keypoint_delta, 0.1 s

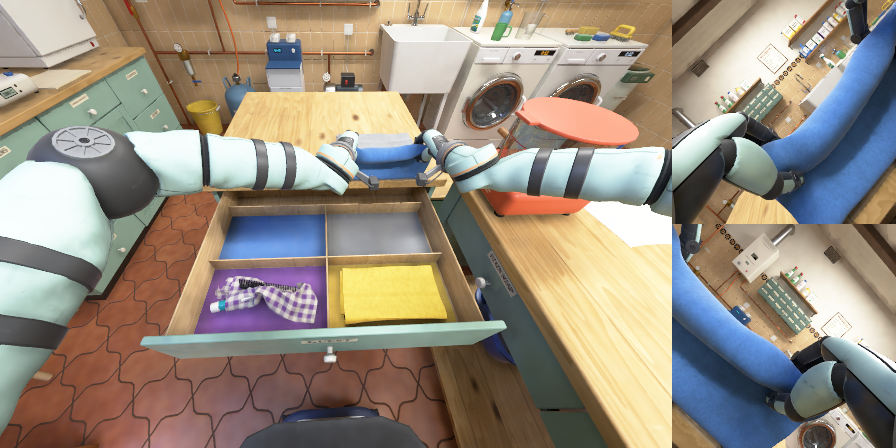R 215 328 510, -8 81 58, -11 -59 80, 8, tips 14 31 103, 17 51 104, 3 51 105. L 42 328 499, 11 81 57, -15 58 -80, 11, tips 13 -27 104, 18 -50 105, 3 -52 104. Base. Head -3 34. Camera 1238, 1 77 64, 100 -1 0

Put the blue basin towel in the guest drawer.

R489473497501506486502519476t500506498i500495498m500499499 L493475496494505490490521475t500490497i500506498m500501499 B500500500 E500500
